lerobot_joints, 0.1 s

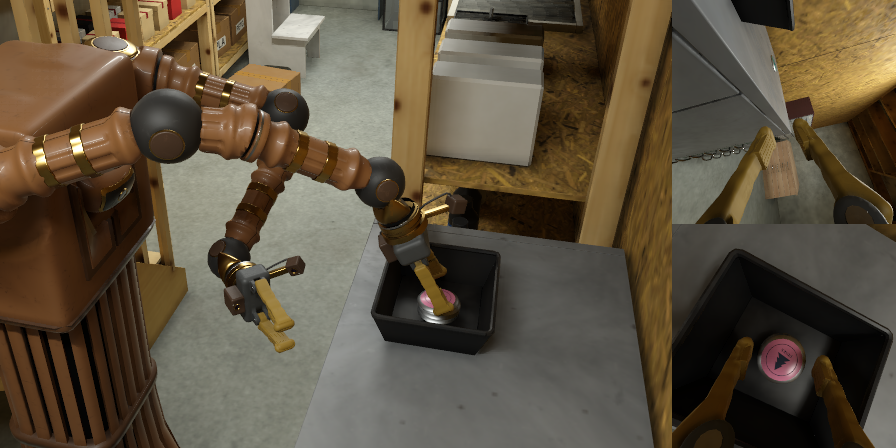R joints 115 -17 14 50 -16 -36 18, 680 -1 953, 45 10 -89, 22 -98 0, 74. L joints 80 14 58 107 -41 59 34, 465 -121 920, 67 -74 -1, 1 0 100, 24. Torso joints 381. Camera 730 -920 1665, -19 81 -55, 97 23 1
{"right_j1.pos": 115.1, "right_j2.pos": -17.5, "right_j3.pos": 14.1, "right_j4.pos": 50.3, "right_j5.pos": -15.8, "right_j6.pos": -36.1, "right_j7.pos": 17.9, "right_grip.pos": 74, "left_j1.pos": 80.3, "left_j2.pos": 13.5, "left_j3.pos": 58.1, "left_j4.pos": 106.6, "left_j5.pos": -41.3, "left_j6.pos": 58.6, "left_j7.pos": 34.1, "left_grip.pos": 24, "t1.pos": 381.3}

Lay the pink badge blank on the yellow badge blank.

{"right_j1.pos": 124.1, "right_j2.pos": -16.3, "right_j3.pos": 15.8, "right_j4.pos": 60.1, "right_j5.pos": -14.7, "right_j6.pos": -35.0, "right_j7.pos": 18.2, "right_grip.pos": 74, "left_j1.pos": 80.3, "left_j2.pos": 13.5, "left_j3.pos": 58.1, "left_j4.pos": 106.6, "left_j5.pos": -41.3, "left_j6.pos": 58.6, "left_j7.pos": 34.1, "left_grip.pos": 24, "t1.pos": 381.3}
